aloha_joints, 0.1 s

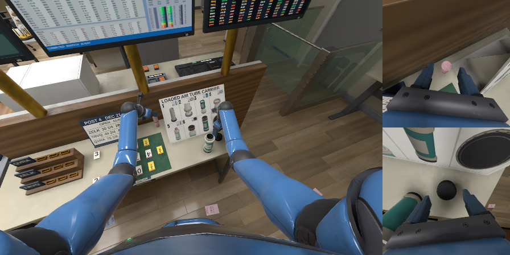R joints 2 35 55 0 -91 142, 639 -234 64, 0 0 -100, 59 -81 0, 77. L joints 3 33 68 17 -66 152, 756 192 162, 59 -24 -77, -38 -92 0, 58. Torso joints 780. Base. Camera 104 -6 848, 60 -5 -80, -9 -100 0
[0.054, 0.572, 1.194, 0.304, -1.147, 2.660, 0.62, 0.033, 0.618, 0.967, -0.001, -1.580, 2.481, 0.82, 0.780, 0.000, 0.000, 0.000]

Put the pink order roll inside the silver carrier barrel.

[0.040, 0.605, 1.081, 0.310, -1.059, 2.645, 0.62, 0.034, 0.637, 0.857, -0.001, -1.489, 2.481, 0.82, 0.780, 0.000, 0.000, 0.000]
